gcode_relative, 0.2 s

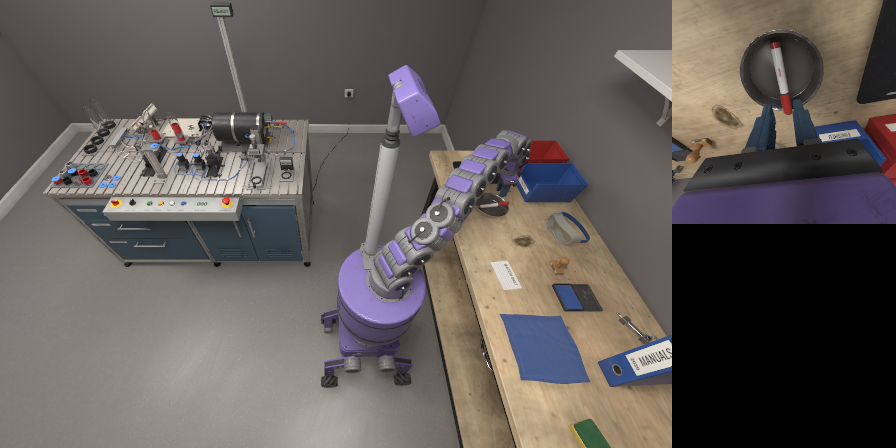R 572 381 131, 18 -1 -98, 4 100 0, 27. Base. Camera -200 -539 1094, 2 61 -79, 100 -3 1

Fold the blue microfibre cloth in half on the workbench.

G91 G1 X2.8 Y-21.9 Z-2.2 A0.1 B0.1 C-3.8 S24.4
